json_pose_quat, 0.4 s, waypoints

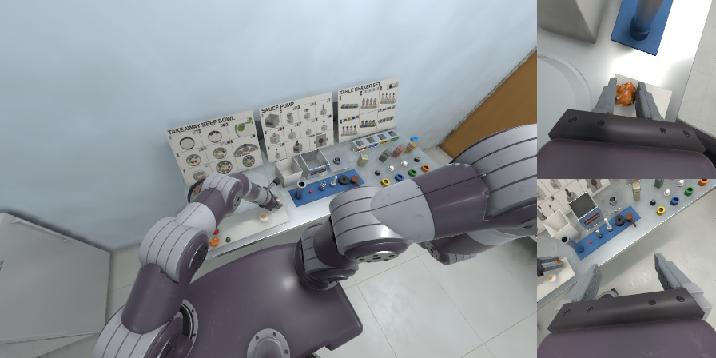R 102 -492 301, 58 -32 -75, -48 -88 1, 94. L 398 -235 41, 6 -53 -85, -99 -11 0, 35. Base. Camera 7 -31 884, 52 -21 -83, -38 -92 0
{"right": {"position": [0.102, -0.492, 0.301], "rotation": [0.090, 0.906, -0.228, 0.345], "gripper": 0.094}, "left": {"position": [0.398, -0.235, 0.041], "rotation": [0.183, 0.716, -0.641, 0.207], "gripper": 0.035}, "base": [0.000, 0.000, 0.000]}

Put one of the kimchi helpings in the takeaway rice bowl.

{"left": {"position": [0.446, -0.095, 0.094], "rotation": [0.184, 0.716, -0.641, 0.206], "gripper": 0.032}}
